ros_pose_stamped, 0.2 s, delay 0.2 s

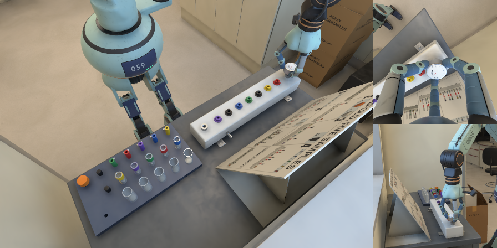R 463 366 76, 0 0 -100, 91 42 0, 33, tips 0 -21 145, 24 12 145, -23 13 146. Base. Camera 746 -204 592, -48 27 -83, 56 83 -5
pose: {position: {x: 0.4633, y: 0.3659, z: 0.0757}, orientation: {x: -0.539, y: -0.842, z: 0.001, w: 0.001}}
gripper: {position: 0.0335}
thumb: {thumb_x: 0.0000, thumb_y: -0.0214, thumb_z: 0.1453}
index: {index_x: 0.0235, index_y: 0.0121, index_z: 0.1454}
middle: {middle_x: -0.0232, middle_y: 0.0125, middle_z: 0.1458}
base: {forward: 0.0000, left: 0.0000, turn_left: 0.000}

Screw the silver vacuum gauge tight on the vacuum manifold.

pose: {position: {x: 0.4648, y: 0.3682, z: 0.0767}, orientation: {x: -0.826, y: -0.564, z: 0.002, w: 0.001}}
gripper: {position: 0.0189}
thumb: {thumb_x: 0.0000, thumb_y: 0.0065, thumb_z: 0.1293}
index: {index_x: -0.0146, index_y: -0.0040, index_z: 0.1204}
middle: {middle_x: 0.0135, middle_y: -0.0085, middle_z: 0.1191}
